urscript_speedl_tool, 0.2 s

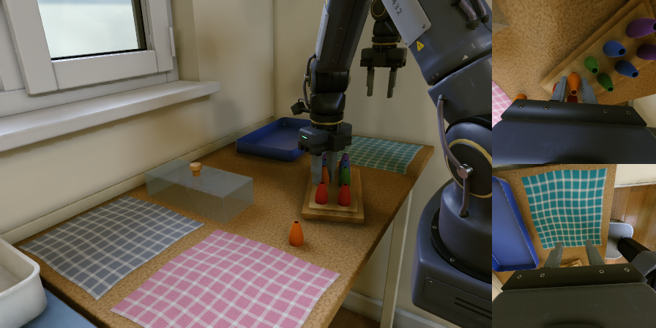R 374 206 1016, 0 100 0, 82 0 -57, 45. L 160 334 729, 0 100 0, 87 0 50, 27. Base. Camera 397, -2 37 93, 100 4 0

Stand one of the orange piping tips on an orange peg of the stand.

speedl(in_tool([0.000, 0.000, 0.000, 0.00, 0.00, 0.00]), a=5) # right
rq_move(152) # right
speedl(in_tool([0.006, -0.001, 0.016, 0.00, 0.00, 0.00]), a=5) # left
rq_move(201) # left
set_base([0.000, 0.000, 0.00])
